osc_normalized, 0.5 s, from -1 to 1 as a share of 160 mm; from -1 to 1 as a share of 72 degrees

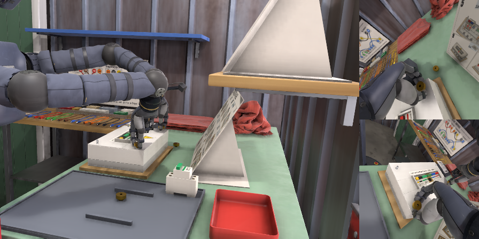R 574 -34 924, 1 0 -100, -45 89 0, 22, tips 15 28 124, 24 64 125, 6 66 124, -10 42 56, -22 42 51. L 608 239 922, 0 0 -100, -4 -100 0, 22, tips 17 -27 124, 24 -64 125, 6 -65 124, -10 -42 56, -22 -42 51. Base. Camera 774 -968 1192, -8 98 -19, 99 9 5

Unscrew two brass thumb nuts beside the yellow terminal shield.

[-0.002, -0.008, 0.004, 0.004, 0.004, -0.694, 0.31, 0.001, -0.032, 0.000, -0.005, 0.043, 0.002, 0.000, 0.020, 0.007, 0.001, -0.004, 0.039, -0.004, -0.008, 0.027, 0.001, -0.005, -0.001, -0.004, 0.004, -0.692, 0.30, 0.000, 0.032, 0.002, 0.000, -0.038, 0.001, -0.003, -0.031, 0.006, 0.001, 0.006, 0.048, -0.005, 0.009, 0.023, 0.000, 0.000, 0.000]
